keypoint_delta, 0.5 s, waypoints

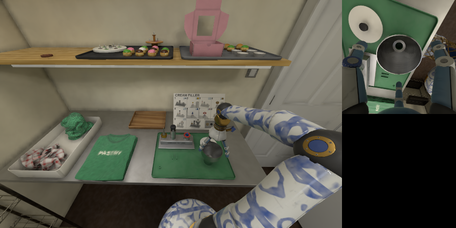R 244 565 444, 0 100 0, -26 0 -96, 142, tips 0 -81 147, 72 41 147, -71 41 147. Base. Camera 721, 0 60 80, 100 0 0

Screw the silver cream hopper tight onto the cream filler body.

R498529499498500500501500500t500500500i500500500m499500500 B500500500
